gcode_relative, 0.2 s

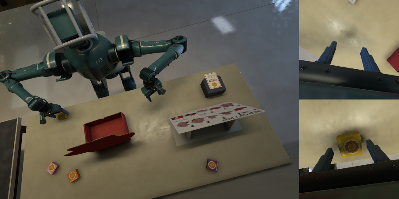R 276 -343 38, 1 0 -100, 7 -100 0, 82. L 347 326 146, 15 8 -99, 42 -91 0, 60. Base. Camera 691 303 962, -38 -1 -93, 20 97 -10

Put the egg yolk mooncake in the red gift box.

T1 G91 G1 X0.8 Y-0.2 Z-20.1 A0.0 B0.2 C-0.4 S52.6
